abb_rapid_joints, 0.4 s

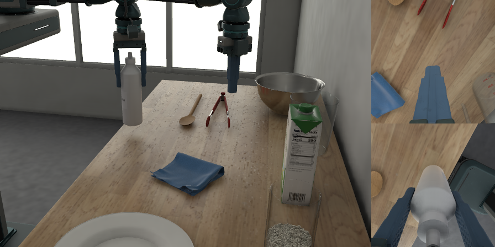R joints -5 56 56 0 -90 -105, 563 -128 151, 0 0 -100, -94 -34 0, 56. L joints -20 218 221 0 -90 -35, 840 -118 150, 0 0 -100, 82 57 0, 0. Torso joints 810. Camera 916 -1172 488, -17 91 -39, 98 19 1
T_ROB_R: MoveAbsJ [-4.8,56.3,56.3,-0.3,-89.8,-104.9], vmax, fine, tool0;
T_ROB_R: g_MoveTo 55.7;
T_ROB_L: MoveAbsJ [-20.0,217.6,220.6,0.0,-89.8,-35.1], vmax, fine, tool0;
T_ROB_L: g_MoveTo 0.0;
Set_torso [810.4];

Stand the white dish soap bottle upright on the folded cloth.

T_ROB_R: MoveAbsJ [0.2,76.2,76.2,-0.2,-89.8,-109.9], vmax, fine, tool0;
T_ROB_R: g_MoveTo 45.6;
